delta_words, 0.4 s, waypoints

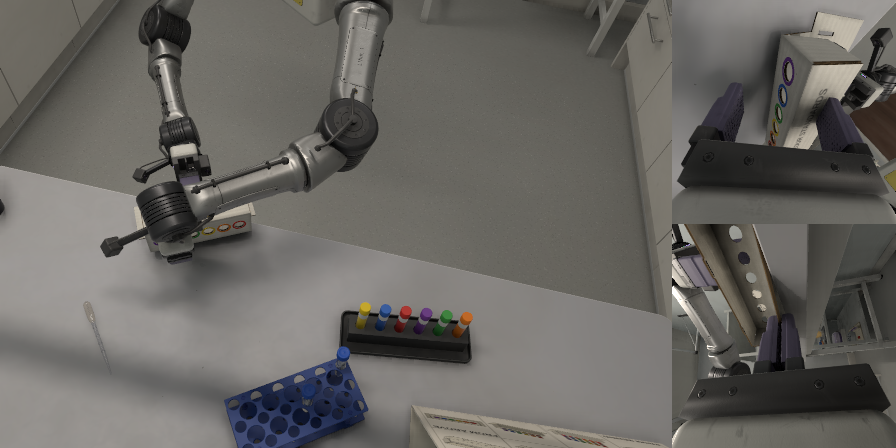R -219 936 723, 30 0 -95, 0 100 0, 2. L -218 857 572, -12 92 38, -29 -40 87, 80. Base. Camera 937, 7 81 58, 100 -8 0

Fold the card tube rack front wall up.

R down 3 tipaway 1 close 2 L left 9 down 26 away 25 tipaway 14 tipleft 4
